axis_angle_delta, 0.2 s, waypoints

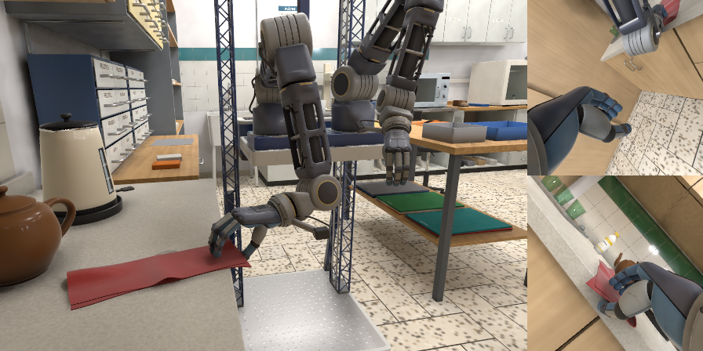R 733 -338 4, 17 -60 -79, 22 -76 62, 33, tips 13 17 104, 18 63 105, 3 64 105, -10 61 102. L 609 43 85, 16 -7 -98, -89 41 -17, 24, tips 12 -21 104, 18 -58 105, 3 -58 105, -11 -58 102. Camera 1283 -373 293, -95 18 -25, 19 98 -2

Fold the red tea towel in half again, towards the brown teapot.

right position: -0.1 0.2 0.4; gripper: 2.6; thumb: 0.0 0.3 0.0; index: 0.0 -0.4 0.0; middle: 0.0 -0.5 0.0; ring: 0.0 -0.4 0.0
left position: 0.0 0.0 0.0; gripper: 2.4; thumb: 0.0 0.1 0.0; index: 0.0 -0.1 0.0; middle: 0.0 0.0 0.0; ring: 0.0 0.0 0.0
